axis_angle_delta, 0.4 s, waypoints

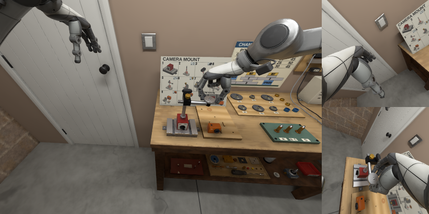R 524 -163 216, -1 -1 -100, 54 84 -1, 36, tips 14 23 134, 26 76 135, 7 76 135, -11 46 60. L 585 291 354, 0 0 -100, -100 0 0, 104, tips 9 10 133, 25 -112 135, 7 -113 135, -11 -113 131. Base. Camera 140 4 485, 77 4 -64, 5 -100 0

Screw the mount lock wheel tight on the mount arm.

right position: 0.0 0.1 0.0; rotation: 0.03 -0.13 -0.99 5.0; gripper: 3.9; thumb: 0.0 -0.1 -0.1; index: 0.0 0.2 0.0; middle: 0.0 0.1 0.0; ring: 0.0 0.0 0.0
left position: 0.0 0.1 0.0; rotation: -0.94 -0.26 0.20 0.1
base: 0.0 0.0 0.0
